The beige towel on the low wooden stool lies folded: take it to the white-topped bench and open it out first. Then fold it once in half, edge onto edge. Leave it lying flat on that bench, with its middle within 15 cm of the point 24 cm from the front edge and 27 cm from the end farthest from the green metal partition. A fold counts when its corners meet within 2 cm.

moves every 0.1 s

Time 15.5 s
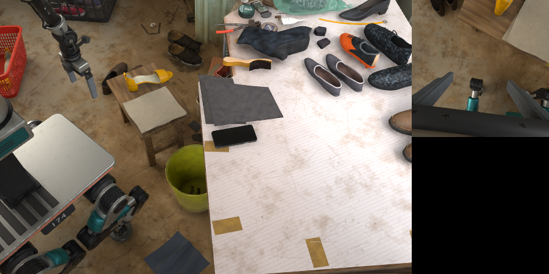C554 R374799528500600500576500435128e356644505

R500500500500500500496
R503500499501500499500
R508500497503501497500
R518500494506503493500
R529500491509504490500
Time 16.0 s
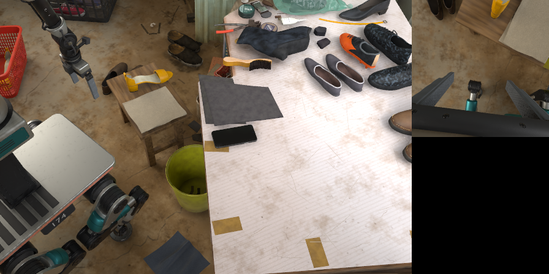C554 R377799527504600504575499433124e358644505

R538500489511506486500
R545500487513507484500
R548500487514507483500
R550500487515507483500
R550500489515507483500
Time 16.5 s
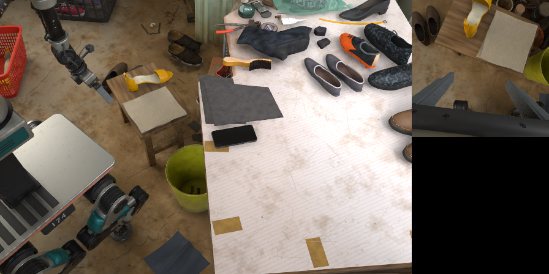C554 R395799522526594519568496427124e374643501

R550500490515507483500
R552500493515507482500
R553500494515506482500
R555500498515506482500
R556501501515507482500
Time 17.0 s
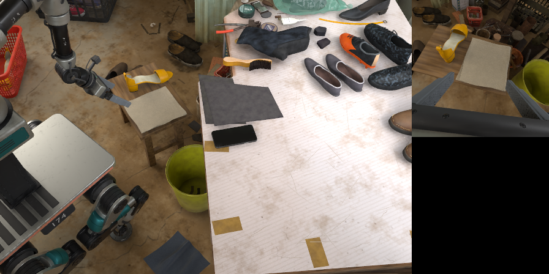C554 R416799519550580533560496420124e385653499

R557505508515507483500
R557510515514506484500
R555519522512505486500
R551530525509504489500
R545541526507503492500
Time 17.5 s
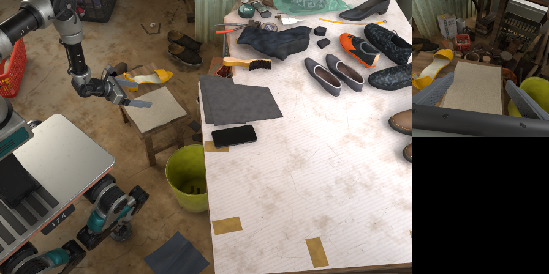C554 R437806526567562541553499415124e389671498

R539549525505502494500
R529552520
R519551514502501498500
R510545507
R504538503
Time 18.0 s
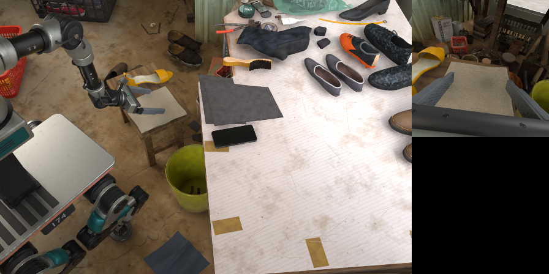C554 R447823532571557542551500414124e389695494

R501526501
R500515500
hold
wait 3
R500501500
R501502499
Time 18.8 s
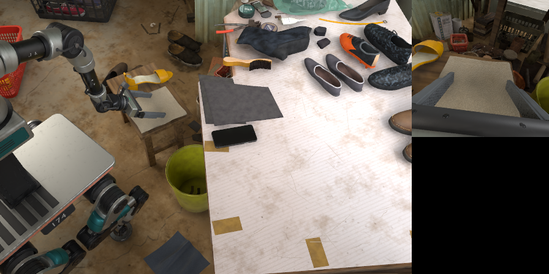C554 R448830533570557542551500414124e388702492

R501504498
R501506498
R500507499
R500508500
R500508500
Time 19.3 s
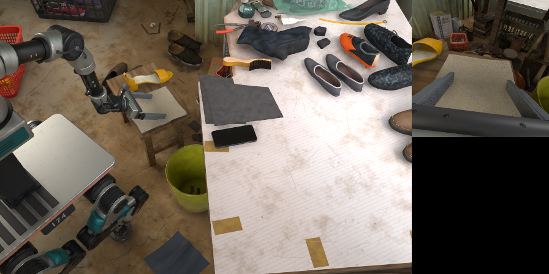C554 R448832532570557542551500414124e388705491

R500508500
R500507500
R500508500
R500500500
hold
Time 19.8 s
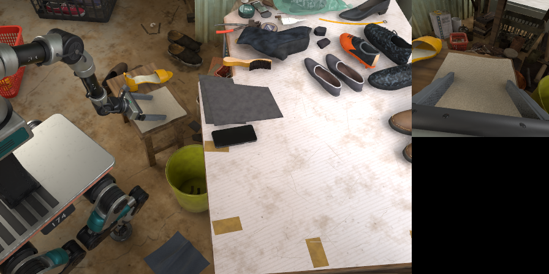C554 R448834532571557542551500414124e387707490

hold
hold
hold
hold
R499501499500500500490
R499501499500500500490
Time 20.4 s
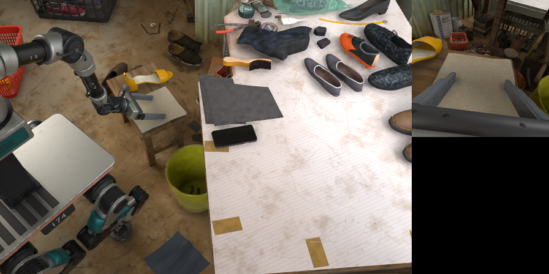C554 R448833532571557542551500414114e388706490

R499501499500500500490
R499501500500500500490
R500501500500500500490
R500501500500500500490
R500501500499500501490
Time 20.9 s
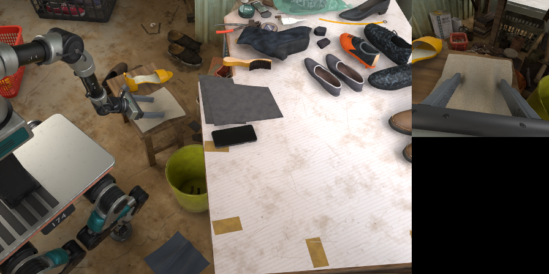C554 R448833532571557542551500414087e387706490

R500501500499500501490
R500501500500500501490
R500501500500500500490
R500501500500500500490
R500501500500500500490
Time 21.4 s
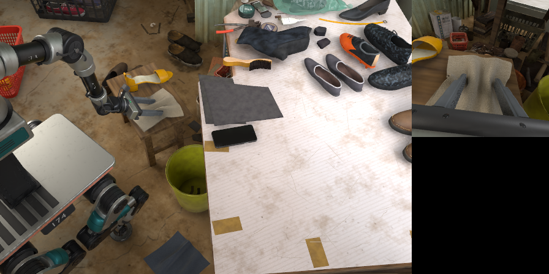C554 R448833532570557542551500414065e388706490

R500501500500500500490
R500501499500500500490
R500501499500500500490
R500501499500500500490
R500501500499500500490
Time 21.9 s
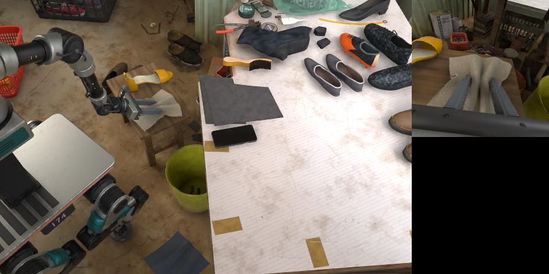C554 R448833532571557542551500414046e387706490

R500501500499500500490
R500501500499500501490
R500501500500500501490
R501501500500500501490
R501501500500500500490
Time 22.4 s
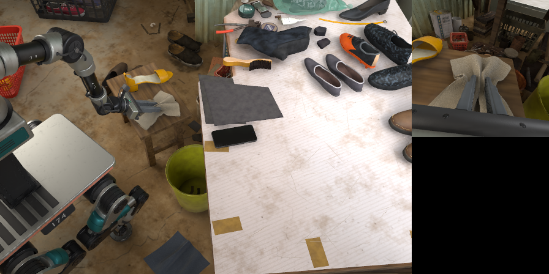C554 R448833532570557542551500414022e388706490

R500501499500500500490
R500501499500500500490
R500501499500500500491
R500501500500500500491
R500501500499500500491
hold
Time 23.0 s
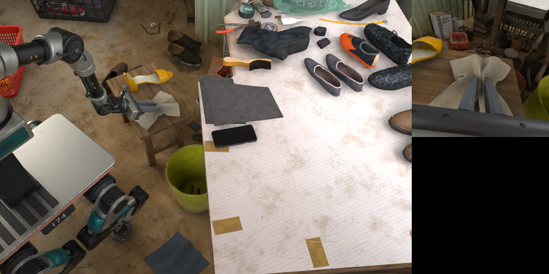C554 R448833532571557542551500414017e388706490

hold
hold
hold
R500492499500501500500
R500481498501503501500
R501463497501506501500
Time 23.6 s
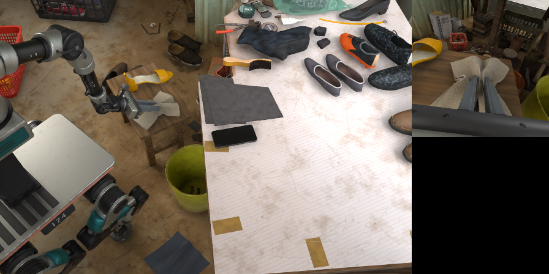C554 R448830532571557541550501413017e388704491

R502447496501508500500
R503435494501510500500
R504429492501510500500
R507426489502511500500
R509426487502511500500
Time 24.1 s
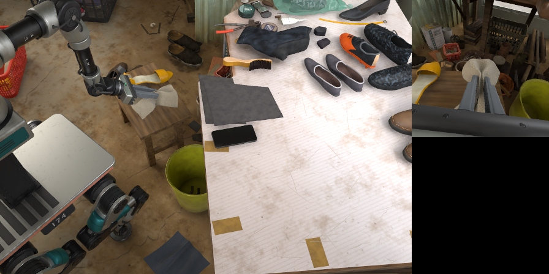C554 R449805529575557534539503408017e391679497

R511426484502510500500
R513427482501510500500
R515428479501509500500
R518429477501509500500
R520431475501508500500
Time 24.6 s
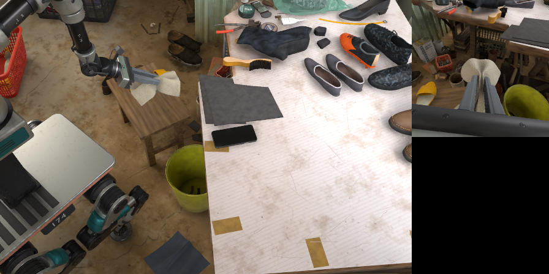C554 R454776521578557526528505404017e393651494

R522432473501508500500
R524434471501508500500e502439472
R527437468501508500500e502442468
R532441465501508500500e503447466
R536447463501508500500e503454466
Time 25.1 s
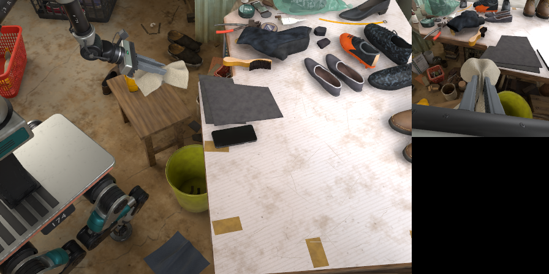C554 R464751509580557519519506402016e394627483

R543457460501508500500
R549468457501509500500
R555480456501508500500
R560487458501507500500
R563492460501506500500
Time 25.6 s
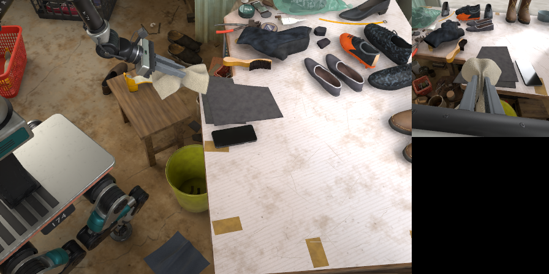C554 R482741494581557513511507401016e399617471

R565493461501505500500
R565495462501504500500
R565495462501504500500
R565496462
R565497462
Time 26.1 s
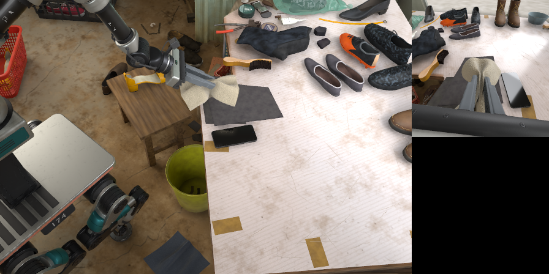C554 R510739478582557509505508400016e410620461

R564498460500502500500
R562498458
R558500454
R554503449
R545508443
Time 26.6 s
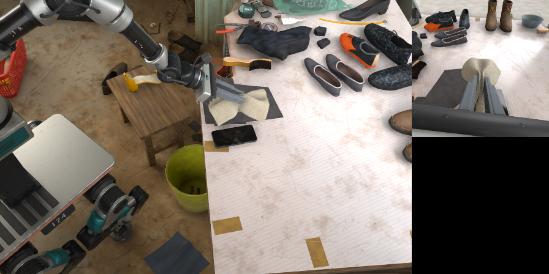C554 R534739460582557508504508400016e421628448

R536514437
R527519434
R520523433
R515525435e517524441
R512526439e513525445
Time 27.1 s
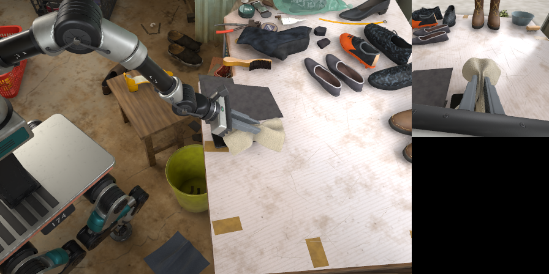C554 R544747435582557508504508400016e430636426

R508528446
R504529453
R501531463
R500532472
R500533486
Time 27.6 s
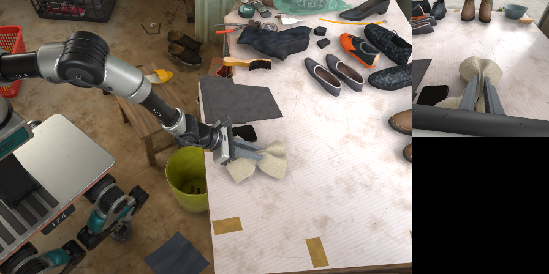C554 R545757419582557509504508400016e434647410

R500531496
R499527507
R499521512
R499513512
R499507507500502501500
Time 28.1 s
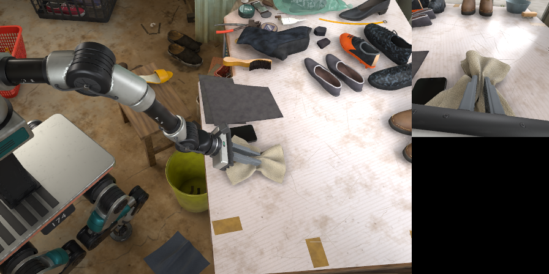C554 R545767421582557508504508400016e435655411

hold
hold
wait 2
R500503501
R500505501
R500505498500500501516
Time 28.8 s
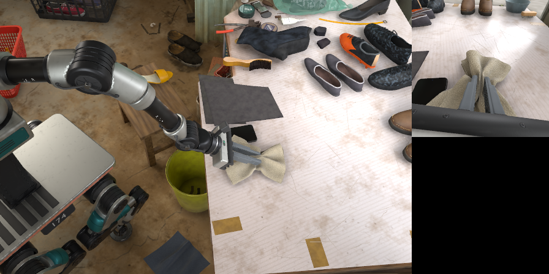C554 R545768421582557508503508400016e436656412

R499504493
R499503487499500501537
R500502482
R500502478498500500540
R501502473497500500534
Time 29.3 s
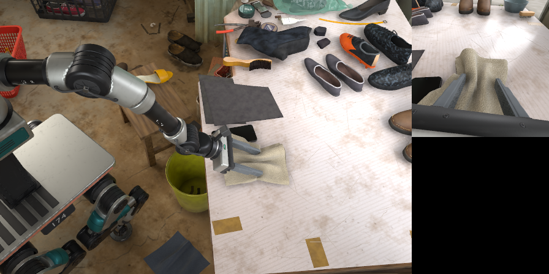C554 R545768417582557507504507400080e435656409

R500502471497500501540
R501503471497500501531
R500503475
R500503484
hold
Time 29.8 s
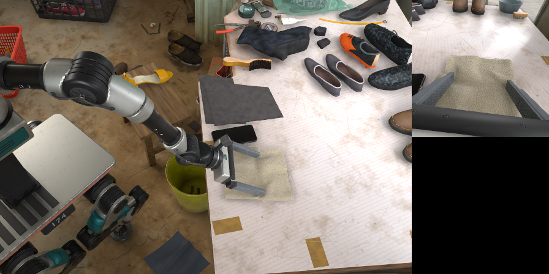C554 R546768407582557505504504400124e435657404

hold
hold
hold
R500494500499500501500
R498487500499500502490
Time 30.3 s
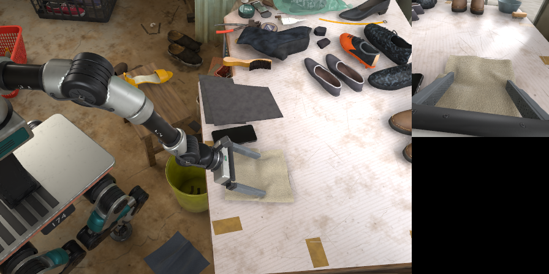C554 R546767406582557505504503400124e435657404

R491481507498500503490
R482479515497500504490
R470484527497500504460
R461490535498500503460
R455496539498500502460
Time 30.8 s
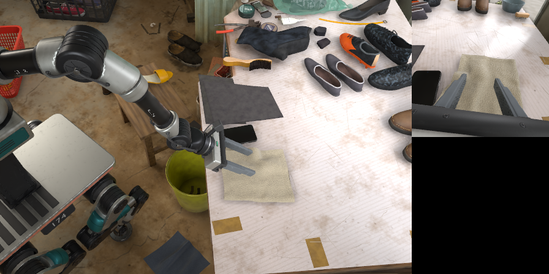C554 R536761415579561504504501400056e433644412

R455500539499500501460
R464506531499500501468
R476513521
R487519511
R494521506
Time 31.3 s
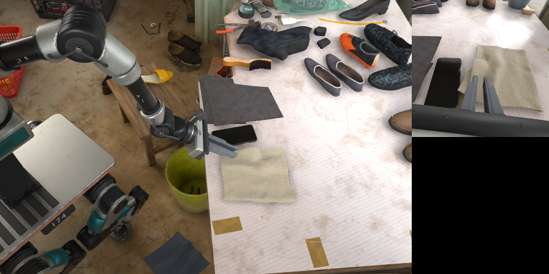C554 R525765425579562503504500400014e432640423

R498516502
hold
hold
R500501500
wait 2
R500502500
R500504501
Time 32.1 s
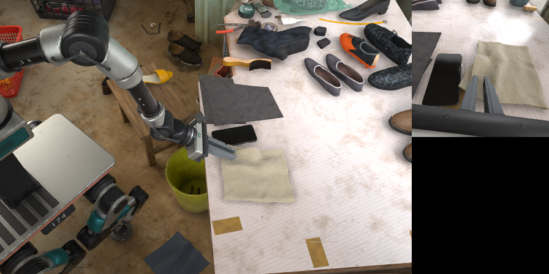C554 R524768425578562503504500400014e433643423

R499505500
R498505499
R494505497
R491504494
R487504492
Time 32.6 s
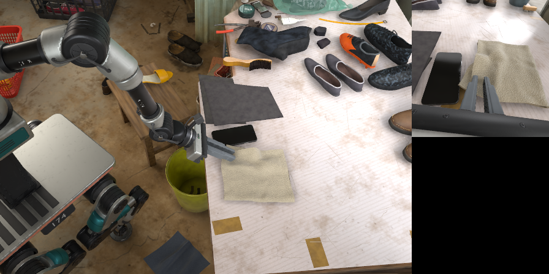C554 R524769425579561503504500400014e433644423

R485503491
R486503491
R488503493
R491504495
hold
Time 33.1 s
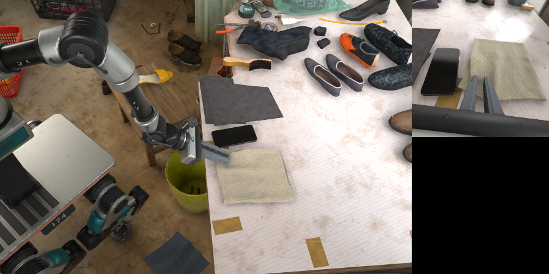C554 R519769422579561503504500400014e433642421

hold
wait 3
R498503499
R496503499
R492503498
R489503497
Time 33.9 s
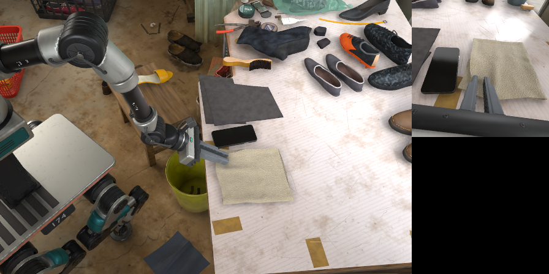C554 R518769422579561503504500400014e433642421

R487503497
R488503497
hold
hold
hold
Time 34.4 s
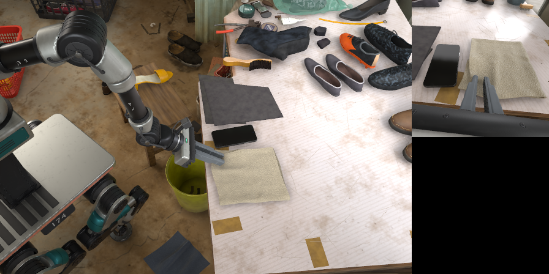C554 R515769421579561503504500400014e432641420

hold
R500495500500500502500
R501489500500499503508
R511481503500498505500
R523478507499497506500
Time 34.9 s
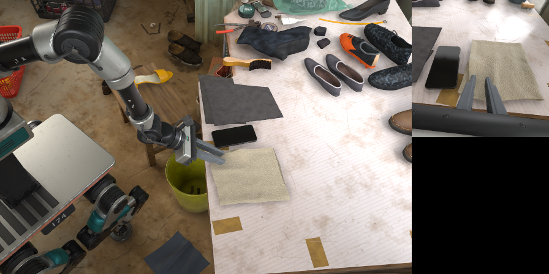C554 R515766421577563504505500400022e431638420

R539480513499497505500
R547488517500497504500
R545498517500498503500
R535507513
R521514508
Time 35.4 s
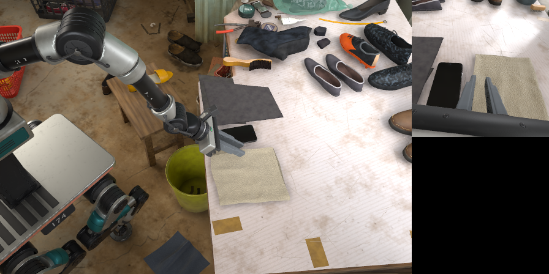C554 R532763427573568506508500400022e432640421

R510517504
R503515501
hold
hold
hold
hold
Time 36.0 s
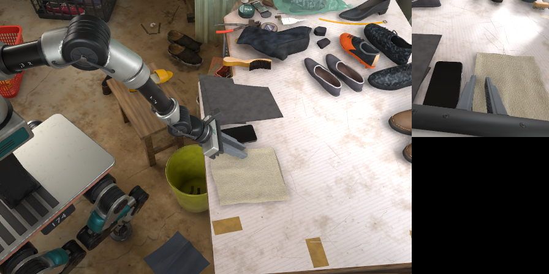C554 R534767427573568506508500400022e433645422

R499501500
R497502501
R497504501
R497506501
R499507500
R499508500
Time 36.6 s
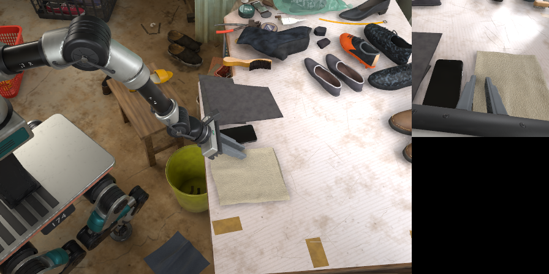C554 R533768428574567506508500400022e434646422

R499509500
R499510500
R500500500
hold
hold
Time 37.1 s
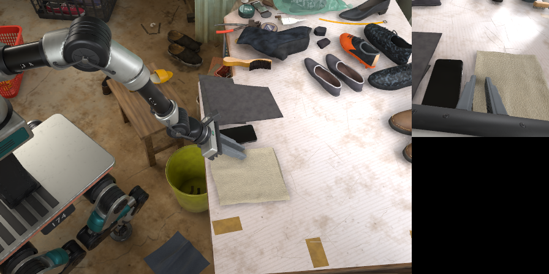C554 R533769427574567506508500400022e434646422

hold
hold
hold
R499501500500500501497
hold
R499501500500500500497
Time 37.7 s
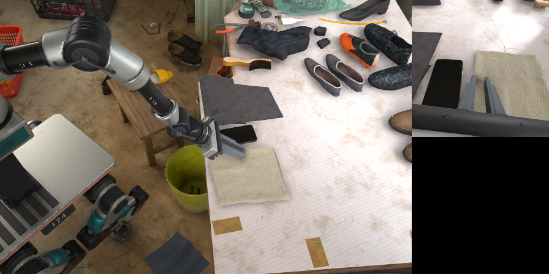C554 R533769427573568506508500400019e434646422

hold
R500501500500500500497
hold
R500501500500500501497
hold
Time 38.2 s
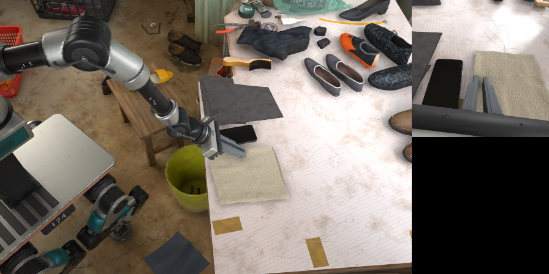C554 R533769427574567506508500400011e434646422

R500501500500500500497
hold
R500501500500500500497
hold
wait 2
R500494497501500500500
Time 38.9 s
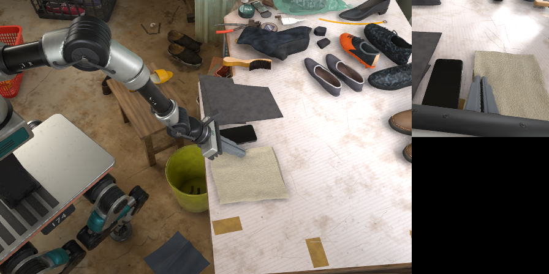C554 R533769427574567506508500400003e434646422

R501485492501501499507
R503472482502502499500
R505463471503502498500
R507461458503503498500
R507464449504503497500
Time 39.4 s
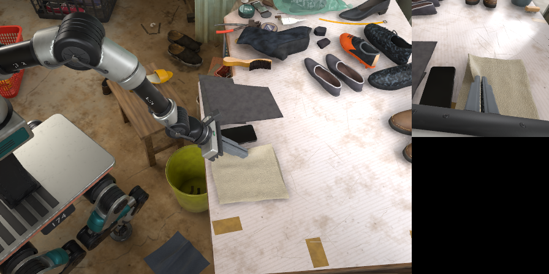C554 R534759420575566506506502400004e431639415

R508471442
R508478438503502498500
R509486435502502498500
R509492434502502498500
R509497433502502498500
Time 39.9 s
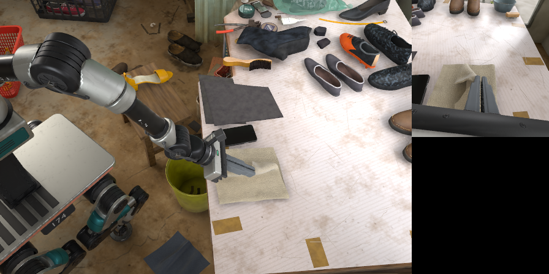C554 R536751398577564506503505400004e427637393

R509498433503502498500
R509500433503502498500
R509501433502502498500
R509505433502502497500
R509509434502502497500
